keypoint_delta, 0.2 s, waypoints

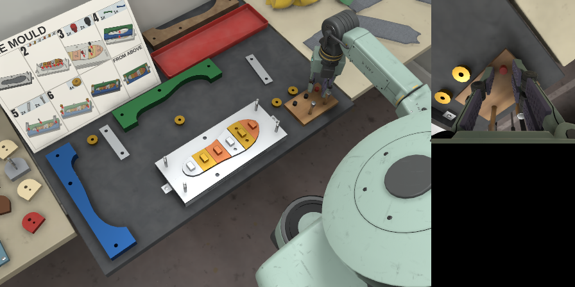R 324 1003 775, 0 100 0, 99 0 -14, 29. Base. Camera 1038, 1 87 50, 100 -2 0

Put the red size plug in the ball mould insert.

R499500500530500498473500506 B500500500
